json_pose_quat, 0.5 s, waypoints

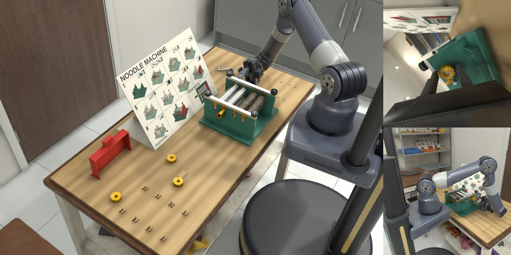R 436 -91 850, 11 99 0, -26 3 -97, 46. Base. Camera 5 1105 1791, 35 -64 -69, -87 -49 1
{"arm": {"position": [0.436, -0.091, 0.850], "rotation": [0.704, -0.696, 0.131, 0.054], "gripper": 0.046}, "base": [0.000, 0.000, 0.000]}

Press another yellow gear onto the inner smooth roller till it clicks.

{"arm": {"position": [0.434, -0.108, 0.851], "rotation": [0.704, -0.696, 0.131, 0.055], "gripper": 0.044}}
